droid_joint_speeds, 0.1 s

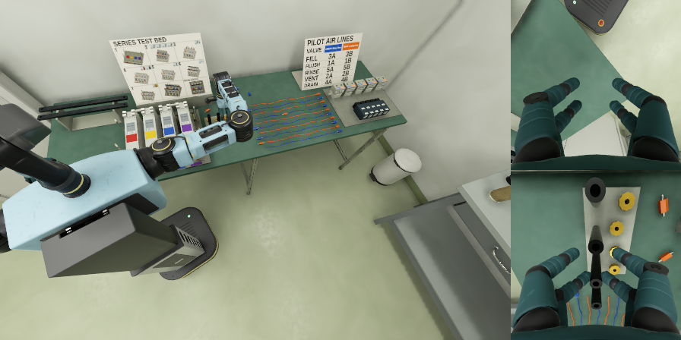R joints 74 102 -83 93 93 -81 6, 335 -588 111, 0 0 -100, 96 -27 0, 42, tips 19 -29 131, 19 29 131, -19 14 129, -19 -14 129. L joints 86 65 -81 136 92 -95 13, 339 195 165, 0 0 -100, -53 85 0, 43, tips 19 29 131, 19 -30 131, -19 -29 131, -19 29 131. Torso joints 727. Base. Camera -337 -260 966, 31 -30 -90, -55 -83 9

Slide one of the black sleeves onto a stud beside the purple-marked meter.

[0.15, 0.06, 0.45, 0.10, 0.02, -0.60, -0.29, 0.62, 0.000, 0.000, 0.000, 0.000, 0.000, 0.000, 0.000, 0.000, 0.000, 0.000, 0.000, 0.000, 0.00, 0.00, 0.00, 0.00, 0.00, 0.00, 0.00, 0.62, 0.000, 0.000, 0.000, 0.000, 0.000, 0.000, 0.000, 0.000, 0.000, 0.000, 0.000, 0.000, 0.000, 0.000, 0.000, 0.00]
